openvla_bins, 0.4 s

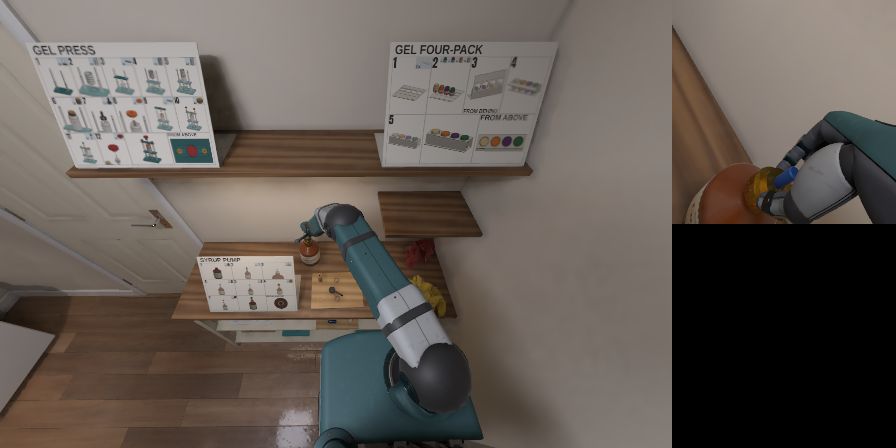R -144 72 1120, -3 65 76, -39 -71 59, 14, tips 17 27 125, 15 67 125, 7 44 70. Base. Camera 1912, 0 -63 -78

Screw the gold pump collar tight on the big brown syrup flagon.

128 128 128 128 128 128 50 119 127 128 138 129 128 128 128 128 128 128 128
